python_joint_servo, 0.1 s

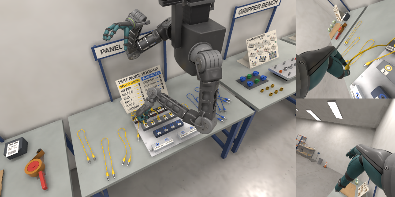R joints 59 12 -35 133 27 -82 47, 439 58 736, 47 60 -65, 63 28 72, 96, tips 15 -12 123, 21 106 124, 4 106 125, -13 107 122. L joints 4 27 -50 122 -18 -92 48, 384 133 195, -1 27 -96, -100 -3 0, 2, tips 15 -35 124, 16 -58 125, 7 -45 63, -10 -43 56. Torso joints 567. Base. Camera 481 895 1109, -14 -72 -68, -96 27 -9
right.servo_j([1.021, 0.210, -0.605, 2.329, 0.477, -1.424, 0.820])
right.gripper.move(0.096)
right.move_thumb(0.015, -0.012, 0.123)
right.move_index(0.021, 0.106, 0.124)
right.move_middle(0.004, 0.106, 0.125)
right.move_ring(-0.013, 0.107, 0.122)
left.servo_j([0.067, 0.480, -0.868, 2.123, -0.313, -1.603, 0.846])
left.gripper.move(0.002)
left.move_thumb(0.015, -0.035, 0.124)
left.move_index(0.016, -0.058, 0.125)
left.move_middle(0.007, -0.045, 0.063)
left.move_ring(-0.010, -0.043, 0.056)
torso.move(0.567)
base.move(0.000, 0.000, 0.000)

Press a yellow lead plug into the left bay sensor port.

right.servo_j([1.022, 0.210, -0.604, 2.329, 0.477, -1.425, 0.820])
left.servo_j([-0.003, 0.450, -0.876, 2.174, -0.330, -1.580, 0.980])
left.gripper.move(0.000)
left.move_thumb(0.016, -0.044, 0.121)
left.move_index(0.017, -0.049, 0.122)
left.move_middle(0.007, -0.045, 0.062)
